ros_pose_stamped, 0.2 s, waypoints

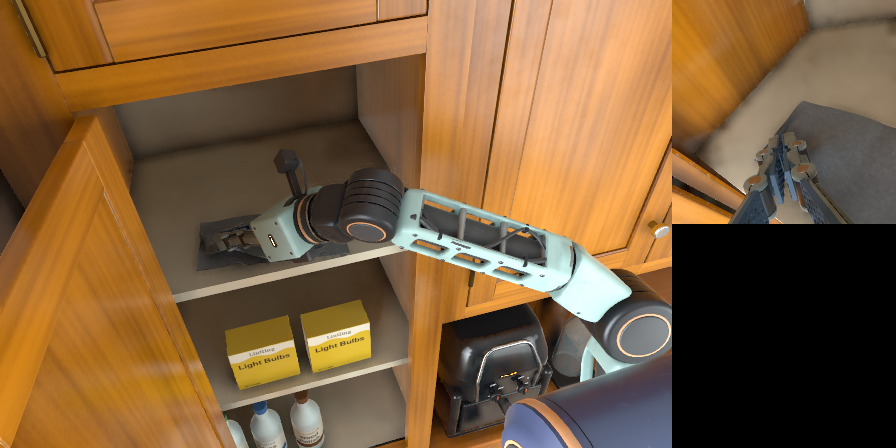R 411 457 1590, 59 64 -49, 67 -73 -13, 2. Camera -175 399 2070, 76 -14 -64, -24 -97 -7
pose: {position: {x: 0.4115, y: 0.4569, z: 1.5902}, orientation: {x: -0.816, y: -0.284, z: -0.444, w: 0.237}}
gripper: {position: 0.0016}

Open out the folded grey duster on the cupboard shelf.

pose: {position: {x: 0.4216, y: 0.4559, z: 1.6072}, orientation: {x: -0.817, y: -0.246, z: -0.467, w: 0.231}}
gripper: {position: 0.0000}
